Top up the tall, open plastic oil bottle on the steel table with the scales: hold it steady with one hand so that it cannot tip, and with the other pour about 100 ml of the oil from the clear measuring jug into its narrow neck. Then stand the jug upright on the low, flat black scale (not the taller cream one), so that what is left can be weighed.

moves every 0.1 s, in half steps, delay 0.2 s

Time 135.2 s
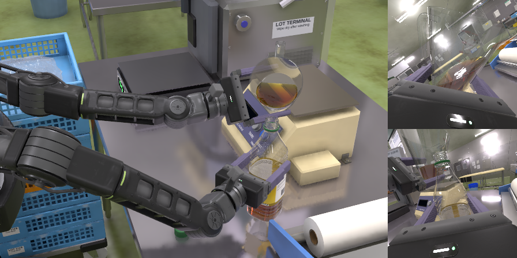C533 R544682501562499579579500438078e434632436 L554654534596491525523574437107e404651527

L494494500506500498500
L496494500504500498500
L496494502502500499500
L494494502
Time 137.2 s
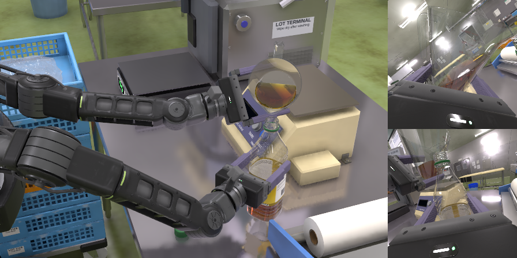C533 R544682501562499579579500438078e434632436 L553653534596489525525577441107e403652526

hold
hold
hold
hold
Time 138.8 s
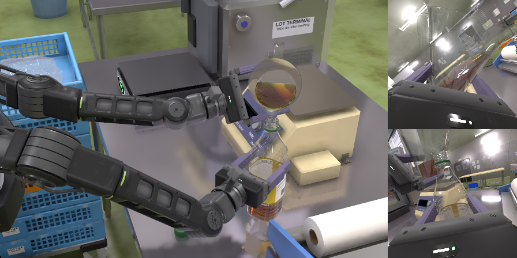C533 R544682501562499579579500438078e434632436 L553652534596488525525579444107e403653526

L496494502501500497500
L496494500502500499500
hold
hold
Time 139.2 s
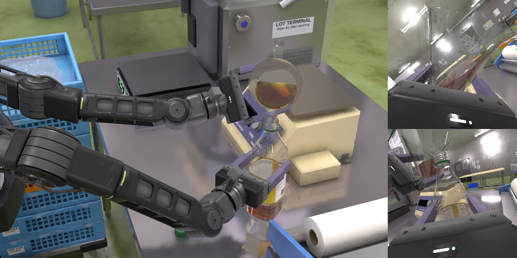C533 R544682501562499579579500438078e434632436 L553652534596486525526580445107e403653526

L497494503502500499500
hold
hold
hold
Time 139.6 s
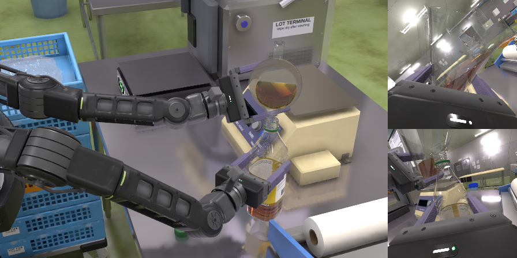C533 R544682501562499579579500438078e434632436 L553651534596486525526581447107e403653526

L496494502
hold
L496494502502500499500
hold
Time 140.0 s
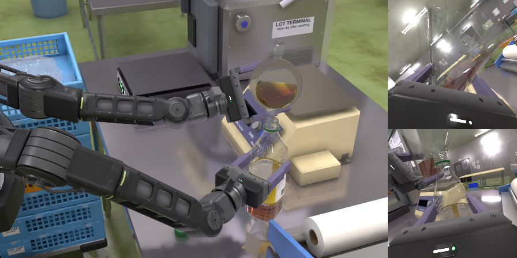C533 R544682501562499579579500438078e434632436 L553651534596486525526581447107e403653526

hold
L494496502
hold
L496494502
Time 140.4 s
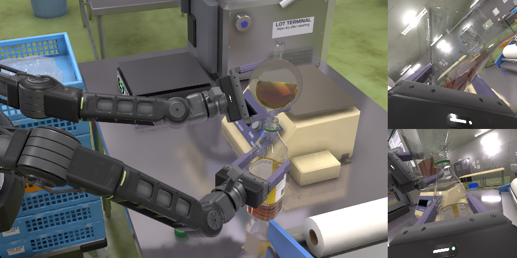C533 R544682501562499579579500438078e434632436 L553651534596485525526581448107e404653526

hold
hold
L494496502501500497500
hold
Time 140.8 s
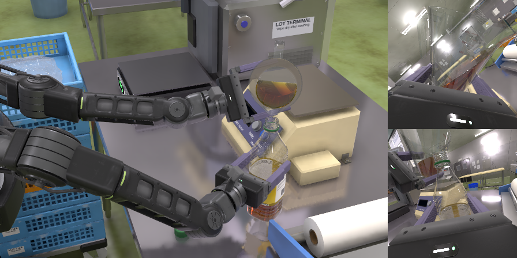C533 R544682501562499579579500438078e434632436 L553650534596485525526581448107e403653526

L496496502500500500500
hold
L496496502
hold
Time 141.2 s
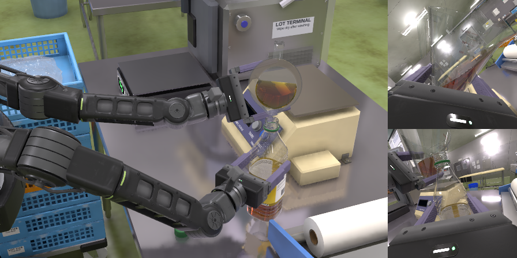C533 R544682501562499579579500438078e434632436 L553650534596485524526581448107e403653526

hold
hold
hold
hold
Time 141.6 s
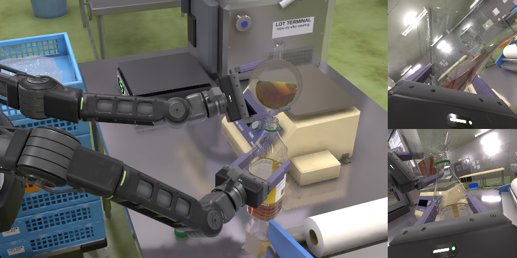C533 R544682501562499579579500438078e434632436 L553650534596485524526582448107e403653526

hold
hold
hold
hold
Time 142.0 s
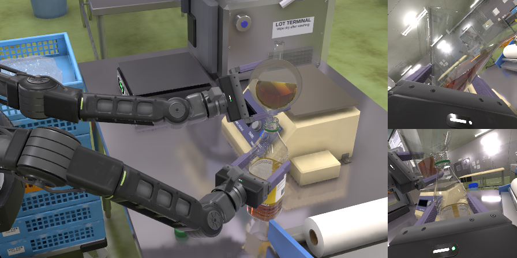C533 R544682501562499579579500438078e434632436 L553650534596485524526582448107e403653526

hold
hold
L496494502
L496494500502500499500
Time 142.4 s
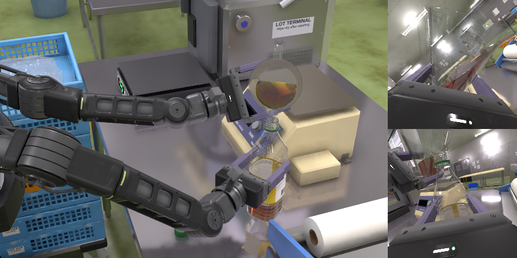C533 R544682501562499579579500438078e434632436 L553650534596485524526582448107e403653526

hold
hold
hold
L496494502
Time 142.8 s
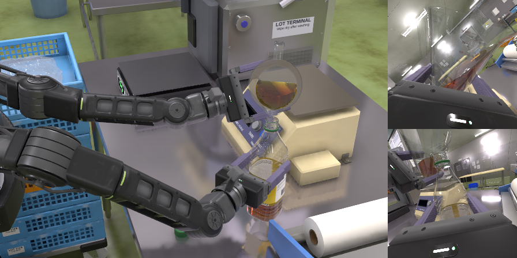C533 R544682501562499579579500438078e434632436 L553650534596485524526582449107e403653526

hold
hold
hold
hold
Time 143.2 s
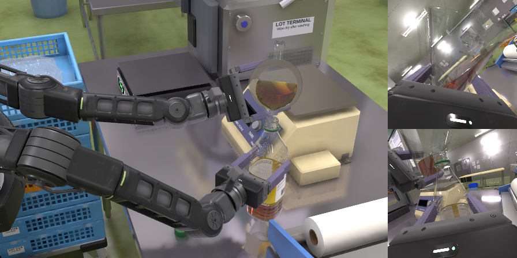C533 R544682501562499579579500438078e434632436 L553650533596485524526582449107e404653526

hold
L494494502502500499500
hold
hold
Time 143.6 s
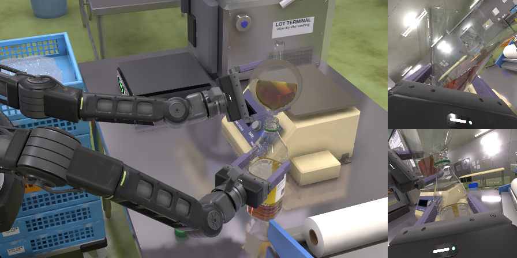C533 R544682501562499579579500438078e434632436 L553650534596484524526582449107e404653526

hold
L496496502
hold
hold
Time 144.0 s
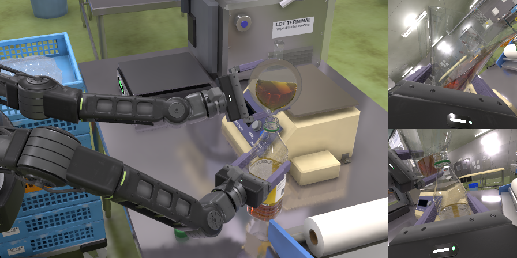C533 R544682501562499579579500438078e434632436 L553650534596484524526583450107e403653526

L496494502
hold
hold
hold
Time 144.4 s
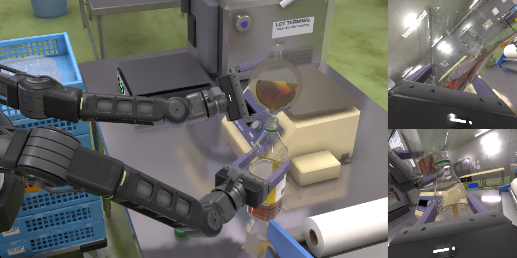C533 R544682501562499579579500438078e434632436 L553649533596484524526583450107e403653526

hold
hold
hold
hold
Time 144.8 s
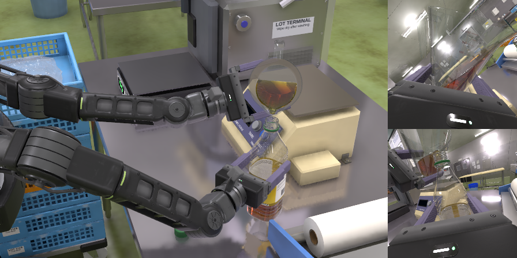C533 R544682501562499579579500438078e434632436 L553649533596484524526583450107e403653526

hold
L496496502502500499500
hold
hold
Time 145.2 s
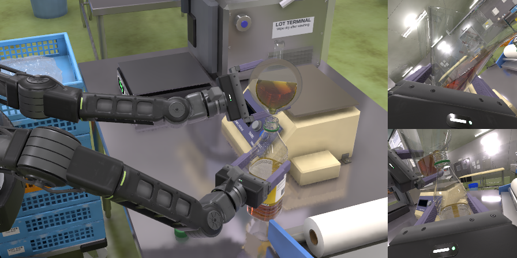C533 R544682501562499579579500438078e434632436 L553649533596484524526583450107e403653526

hold
hold
L496494502
hold
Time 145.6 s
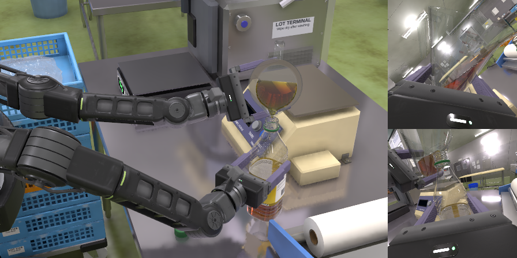C533 R544682501562499579579500438078e434632436 L553649533596484524526583451107e403653526

L494496502499500498500
hold
L496496502
L496496502500500500500
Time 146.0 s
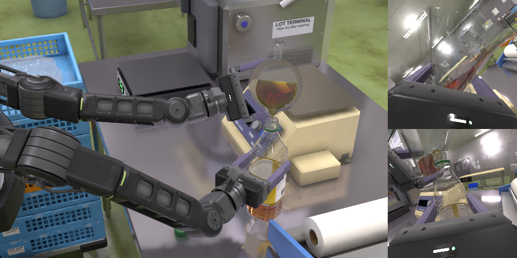C533 R544682501562499579579500438078e434632436 L553649533596483524527583451107e403653526

hold
L496494502
hold
L496496502500500500500
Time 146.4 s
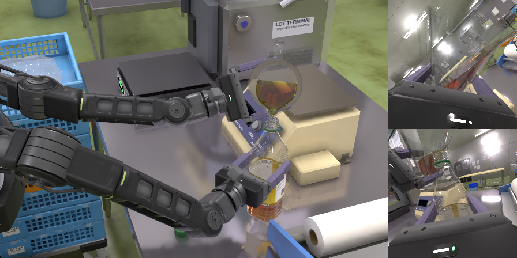C533 R544682501562499579579500438078e434632436 L553649533596483524527583452107e403653526

hold
hold
L494494502
hold
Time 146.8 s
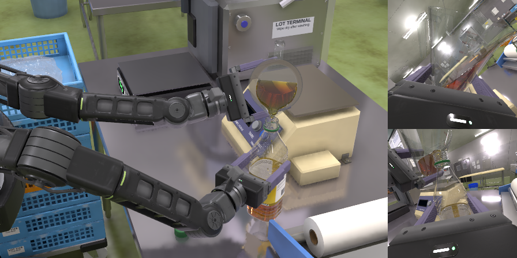C533 R544682501562499579579500438078e434632436 L553649533596483524526584452107e404653526

L496496502501500497500
hold
L497496503500500500500
hold
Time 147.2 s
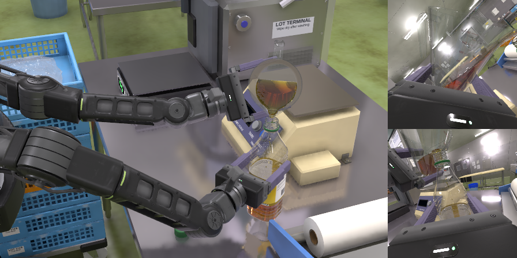C533 R544682501562500579579500438078e434632436 L553649533596482524527584453107e403653526

hold
hold
hold
hold
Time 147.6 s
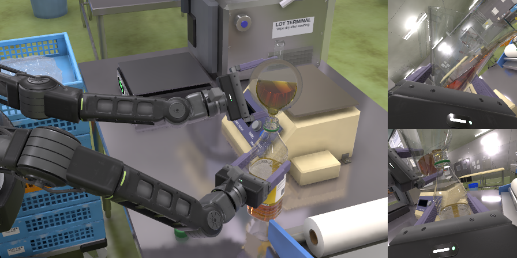C533 R544682501562499579579500438078e434632436 L553648533596483524527584453107e404653526

hold
hold
hold
hold
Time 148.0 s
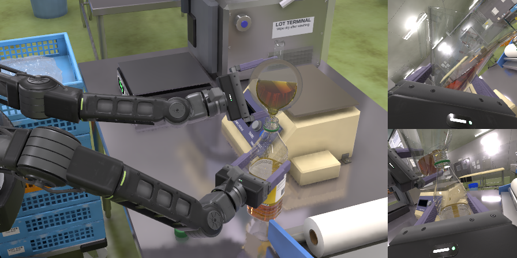C533 R544682501562499579579500438078e434632436 L553648533596483524527584453107e404653526

hold
hold
hold
hold
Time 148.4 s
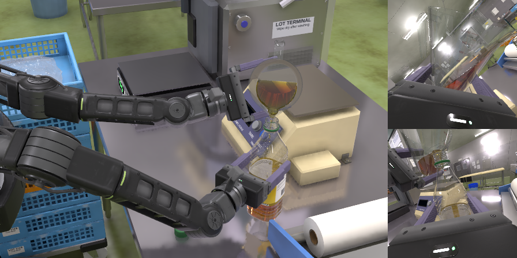C533 R544682501562499579579500438078e434632436 L553648533596483524527584453107e404653526

hold
hold
hold
hold
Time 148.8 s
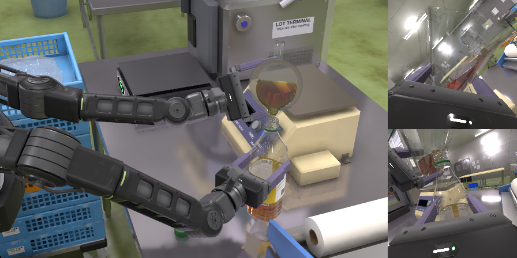C533 R544682501562499579579500438078e434632436 L553648533596483524527584453107e404653526

hold
hold
hold
hold
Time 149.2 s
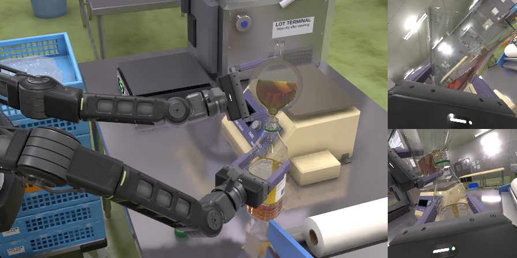C533 R544682501562499579579500438078e434632436 L553648533596483524527584453107e404653526

hold
hold
hold
hold
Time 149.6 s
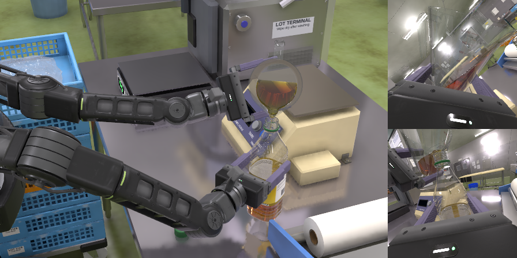C533 R544682501562499579579500438078e434632436 L553648533596483524527584453107e404653526

hold
hold
hold
hold
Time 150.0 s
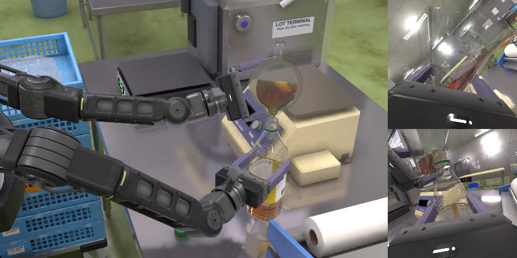C533 R544682501562499579579500438078e434632436 L553648533596483524527584453107e404653526

hold
hold
hold
hold
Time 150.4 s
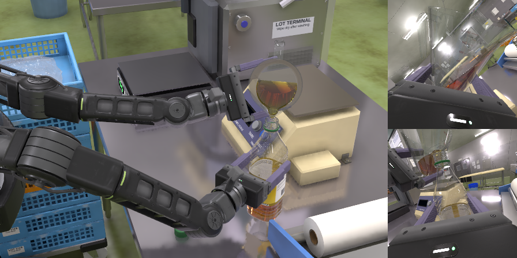C533 R544682501562499579579500438078e434632436 L553648533596483524527584453107e404653526

hold
hold
hold
hold
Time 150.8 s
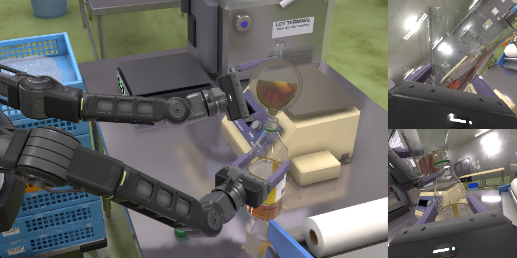C533 R544682501562499579579500438078e434632436 L553648533596483524527584453107e404653526

hold
hold
hold
hold
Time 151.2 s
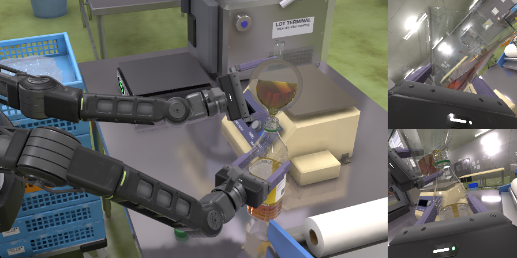C533 R544682501562499579579500438078e434632436 L553648533596483524527584453107e404653526

hold
hold
hold
hold
